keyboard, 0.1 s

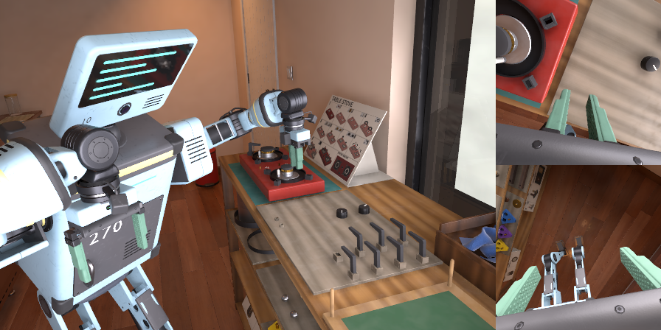R -269 370 600, 0 100 0, -60 0 -80, 110. L 126 430 1188, 3 100 2, 42 0 -91, 24. Base. Camera 1479, -3 33 94, 100 8 0

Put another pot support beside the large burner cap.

L> d6 s14 e4
